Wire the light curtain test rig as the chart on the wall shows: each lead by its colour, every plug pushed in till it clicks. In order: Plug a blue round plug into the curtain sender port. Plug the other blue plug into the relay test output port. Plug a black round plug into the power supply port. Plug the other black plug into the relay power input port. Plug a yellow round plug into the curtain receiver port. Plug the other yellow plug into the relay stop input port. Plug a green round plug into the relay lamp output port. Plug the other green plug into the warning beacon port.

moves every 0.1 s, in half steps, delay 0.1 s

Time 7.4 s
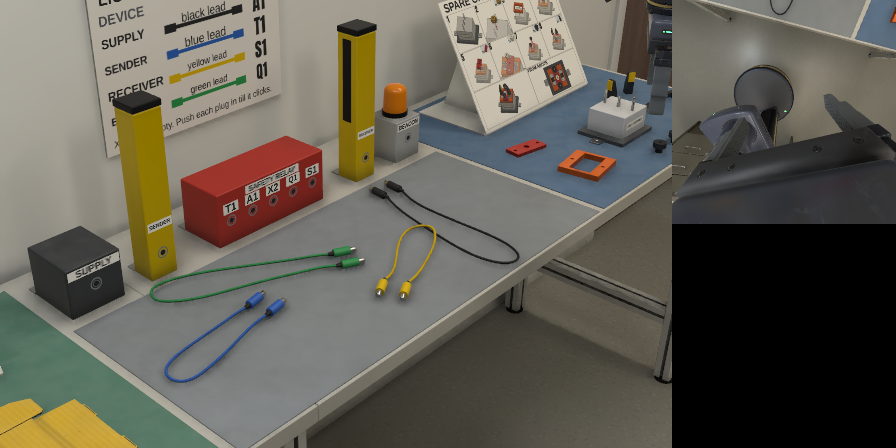C529 R616630579500600500526500597110e645568500

hold
B504499500
B514498500
B527497500
B540495501
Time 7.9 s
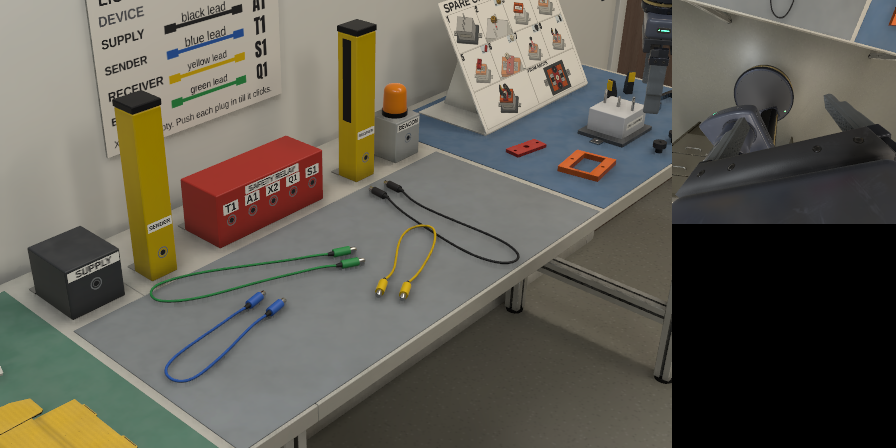C529 R613629580500600500526500597110e643568501

B550493501
B557492501
B561492500
B561492500
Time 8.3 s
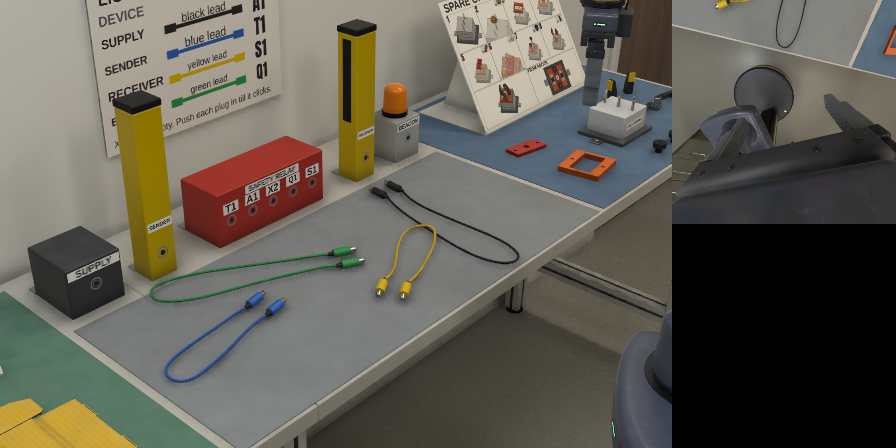C529 R592630589500600500525500597110e624568509

B557493501
B550494501
B541494500
B529496500
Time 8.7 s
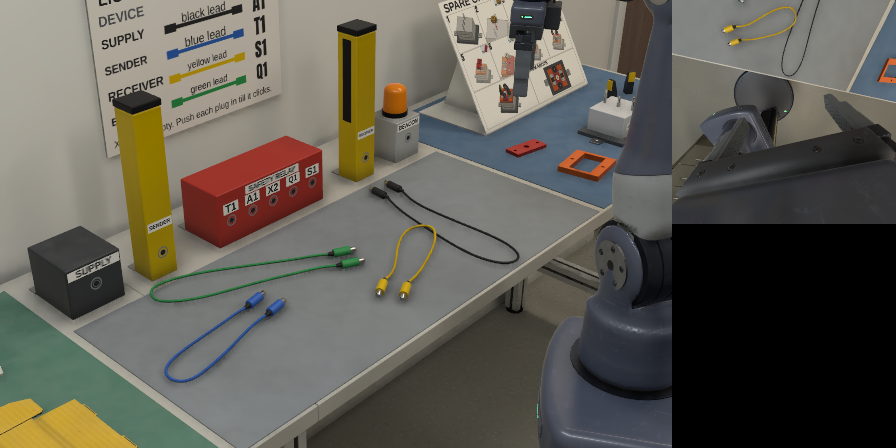C529 R571630597500600500525500597110e601568518

B515498501
hold
hold
hold
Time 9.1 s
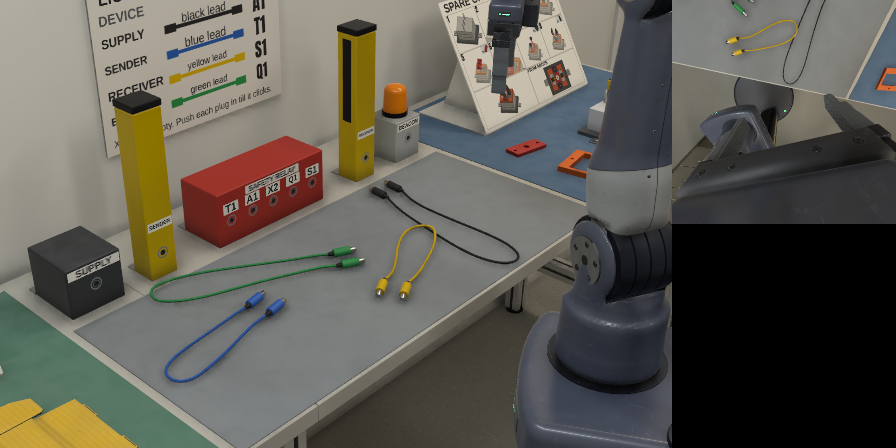C529 R564630600500600500525500597110e593568521

hold
R487500496500506502493
R470500486501512504486
R453502479503518505500
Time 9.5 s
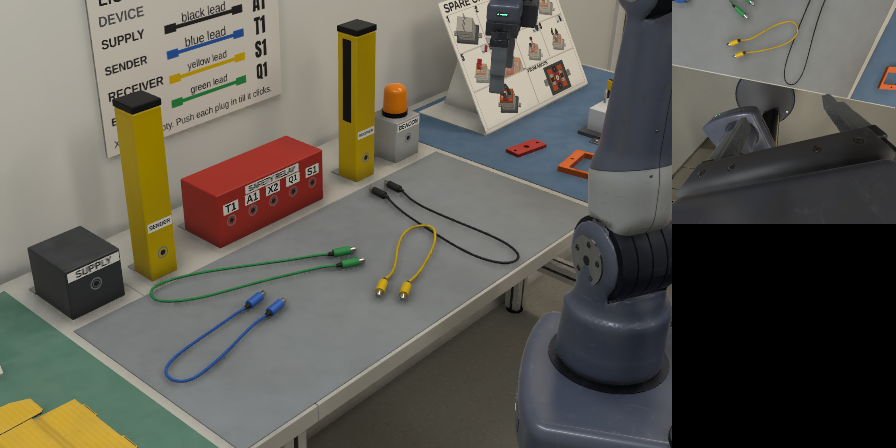C529 R562630599499600500528501596101e594568521

R441506475503526507492
R432510473503530509500
R424512472504532511493
R422514472504534511500
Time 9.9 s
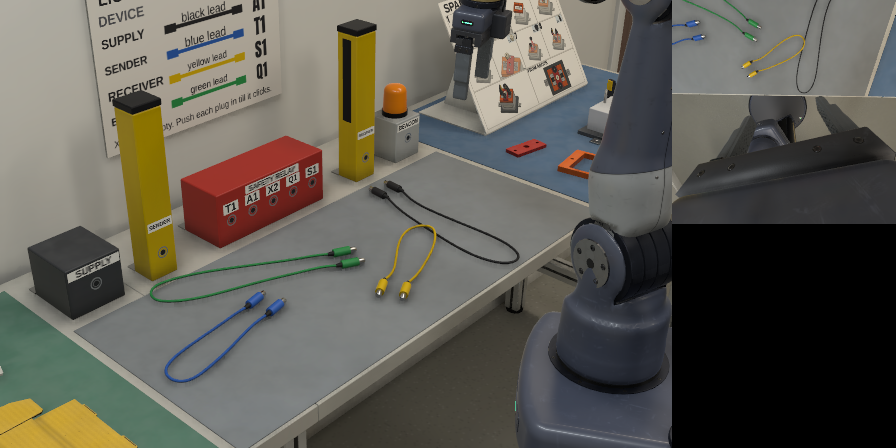C529 R551631595495600503544500590089e594568519

R423516474504534509493
R427520477506534509500
R429526477506534509493
R429530477507534507500
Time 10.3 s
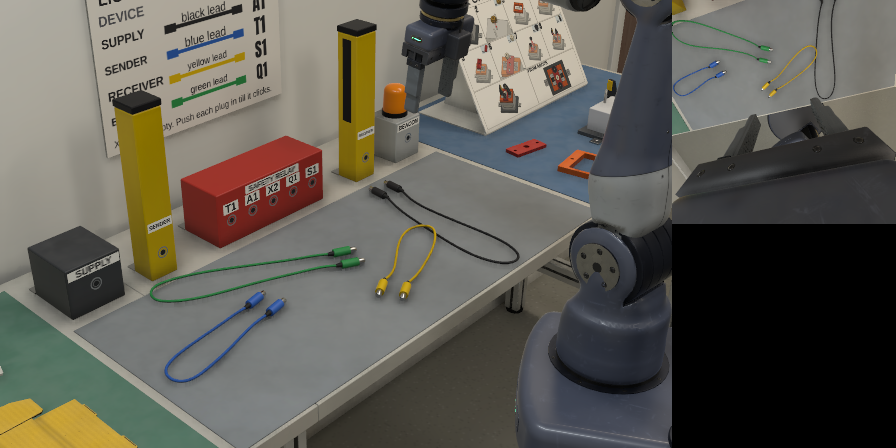C529 R532635588489599510568500574071e594568519

R429534479507534507493
R433536480507534507500
R436538480507534505493
R436540480509534506500
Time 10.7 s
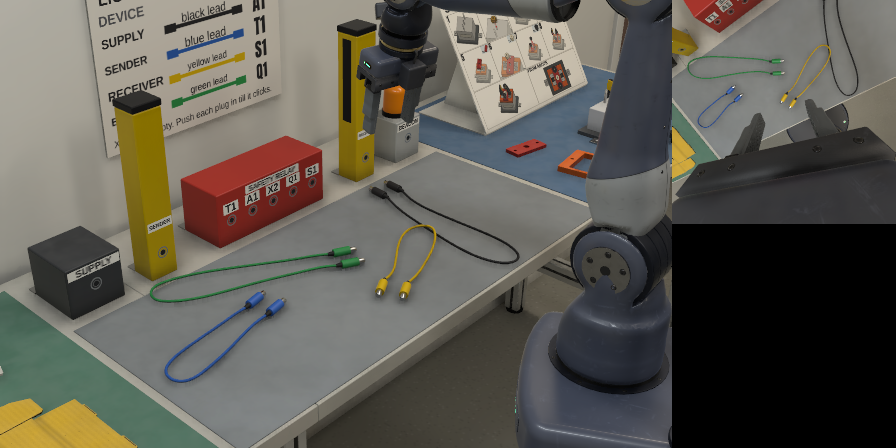C529 R517643583489598518584500554057e590568522

R436542480509534506493
R438546481507534505500
R438548483508534503493
R440548485508534503500
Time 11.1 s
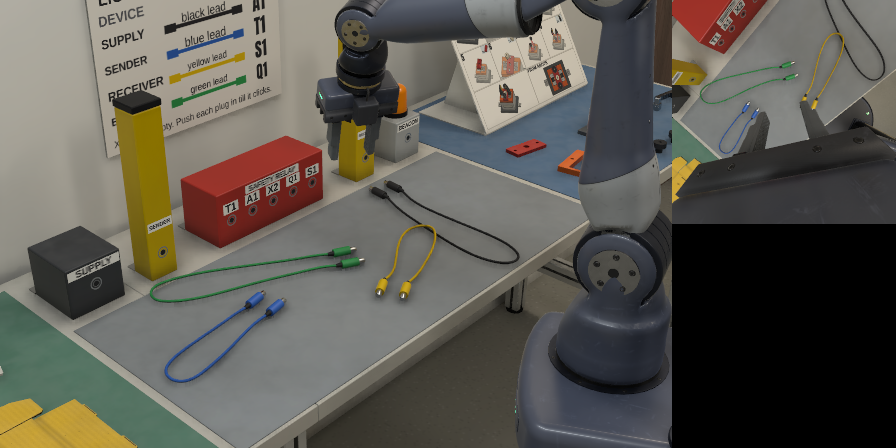C529 R505652579491596526594500533047e581570526

R440550485508534503493
R444552486508534501500
R446554484508534501500
R446556484508534501500
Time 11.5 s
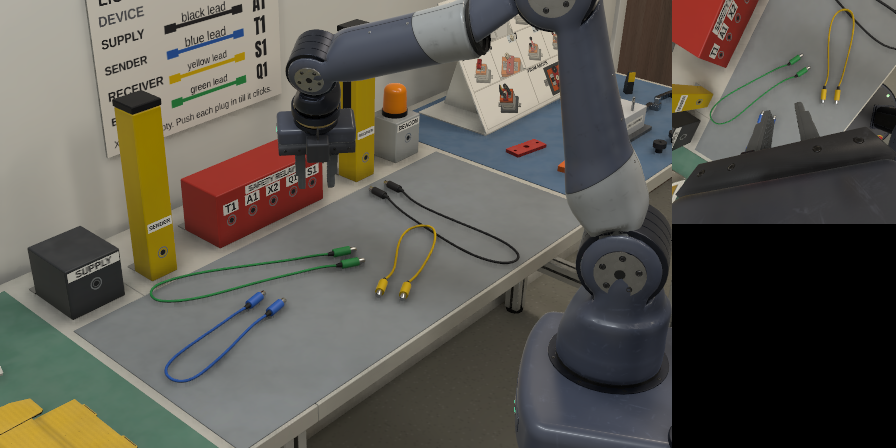C529 R490664576499594534600499505033e566574530

R446558486508534501500
R448558487508534499500
R450560485508534499503
R451568487508534499500
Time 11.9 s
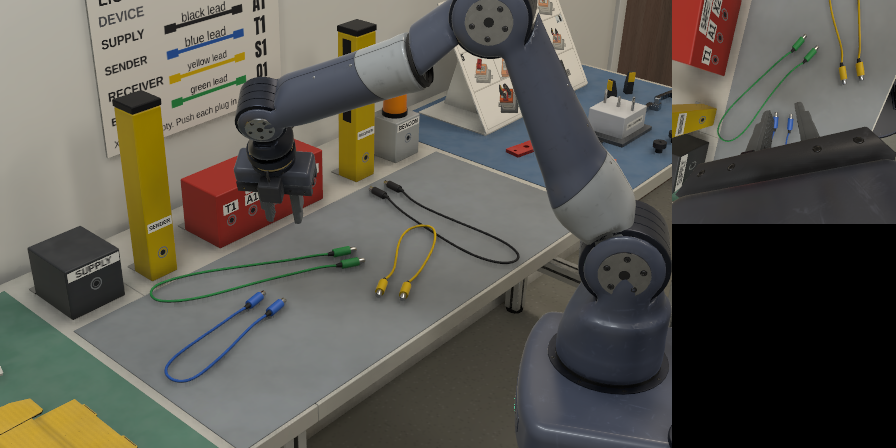C529 R478677572509592539598499479033e547582532

R453576492506532499500
R463572493504528499495
R477558494504522499500
R485544495504516501500
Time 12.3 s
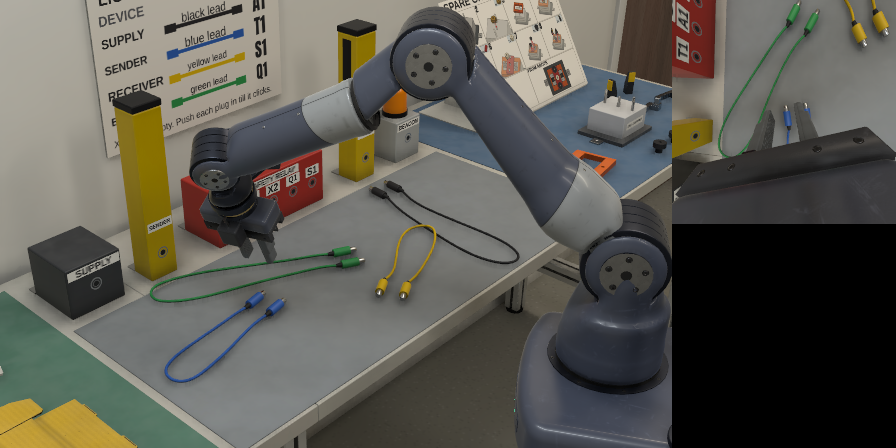C529 R469693570520590540590500457031e530596533

R488532498502510500500
R494516499
R500504500500502500500
hold
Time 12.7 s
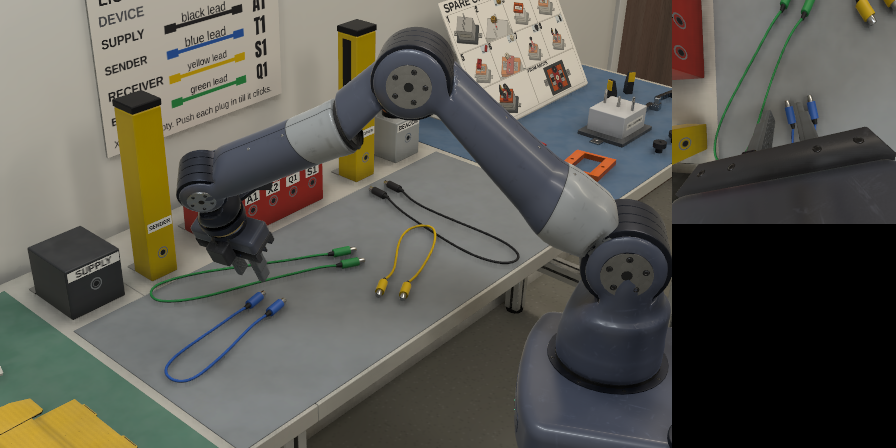C529 R466699570522589540587500451031e524602533

hold
R502498500
hold
R502496500
R504496501
hold
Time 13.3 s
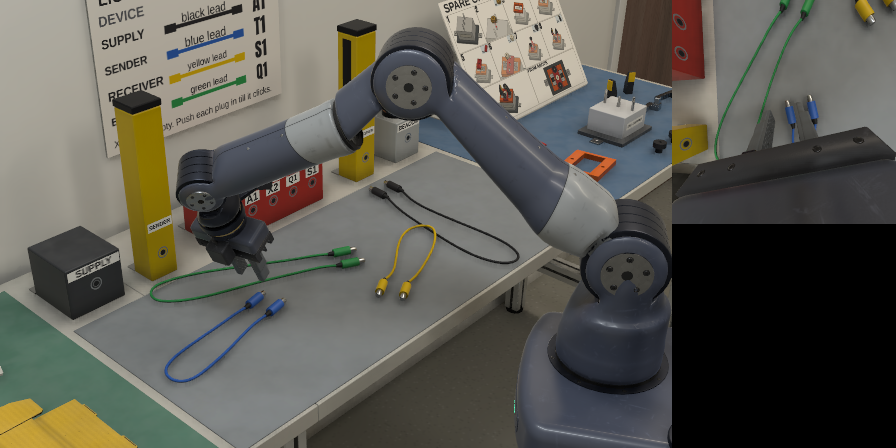C529 R466699570523589540587500450031e524602533

hold
hold
R502504498
R503510496500502502500
R505516493500504502500
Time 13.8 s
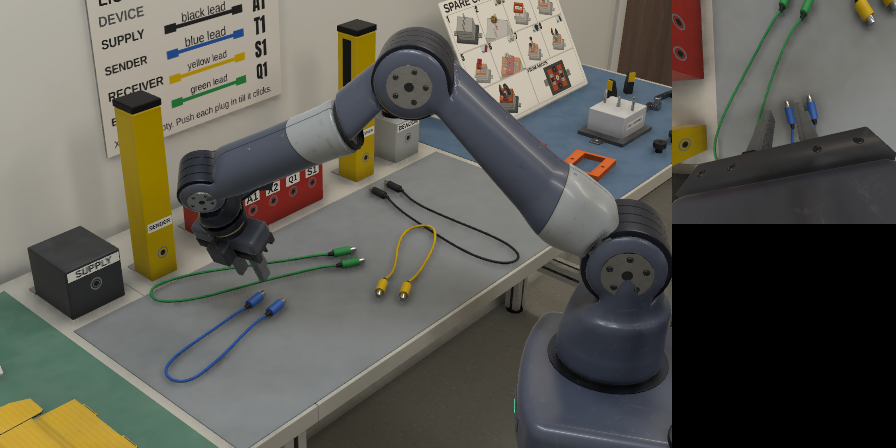C529 R467699570523589540587500450031e524602533

R505522493500504500500
R503528494
R502530498500502500500
R502526500
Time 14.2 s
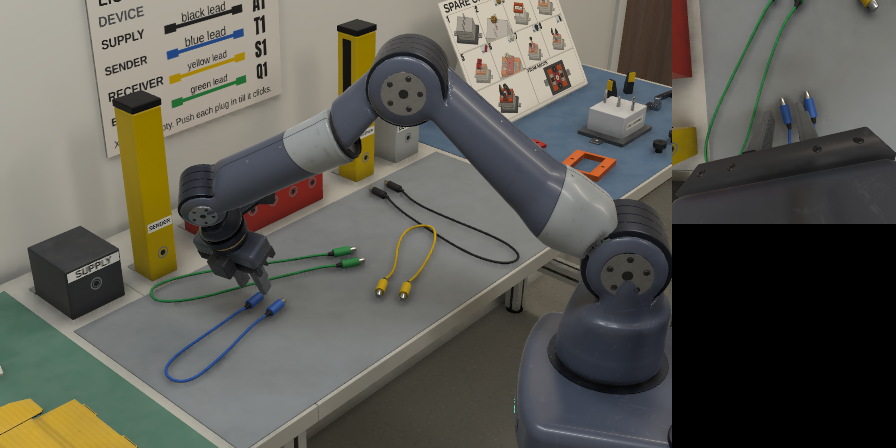C529 R467705568523589539586500448031e523604533

R502520502
R502516502
R502510502
R500504500
